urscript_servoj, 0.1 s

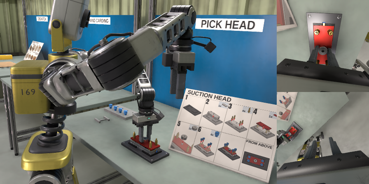R joints 129 59 -100 105 -64 108 -132, 379 -278 373, 0 0 -100, 0 -100 0, 40. L joints 92 23 -114 107 -95 67 -166, 372 59 59, 0 0 -100, -95 -32 0, 28. Torso joints 478. Base. Camera 133 -929 563, 19 94 -27, 98 -19 3
servoj([2.2578, 1.0316, -1.7493, 1.8314, -1.1225, 1.8785, -2.3087]) # right
rq_move(161) # right
servoj([1.6051, 0.3963, -1.9976, 1.8737, -1.6664, 1.1677, -2.8948]) # left
rq_move(189) # left
set_torso([0.478])
set_base([0.000, 0.000, 0.0000])

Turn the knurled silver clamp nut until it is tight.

servoj([1.6046, 0.3956, -1.9967, 1.8699, -1.6651, 1.1681, -2.8981]) # left
rq_move(154) # left
